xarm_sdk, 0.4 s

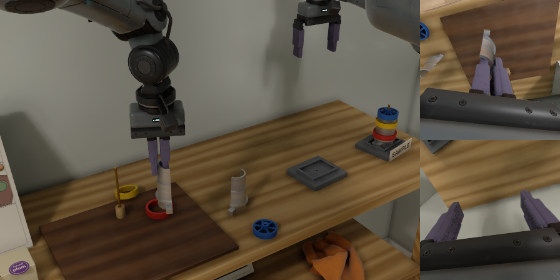R 619 -170 1070, 0 0 -100, 0 100 0, 94. L 322 367 1019, 0 1 -100, 29 96 1, 9. Base. Camera -509 631 1549, 80 -35 -48, -41 -91 -1
right.set_servo_cartesian([618.7, -170.1, 1070.4, -180.0, 0.0, 180.0])
right.set_gripper_position(850)
left.set_servo_cartesian([321.8, 366.8, 1019.4, 179.4, -0.4, 163.4])
left.set_gripper_position(82)
base.move(0.0, 0.0, 0.0)

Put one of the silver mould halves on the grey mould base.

right.set_servo_cartesian([618.6, -170.0, 1070.4, -180.0, 0.0, 180.0])
left.set_servo_cartesian([348.0, 270.1, 1018.3, 179.0, -0.6, 149.2])
left.set_gripper_position(0)
base.move(-0.3, 0.2, 0.0)
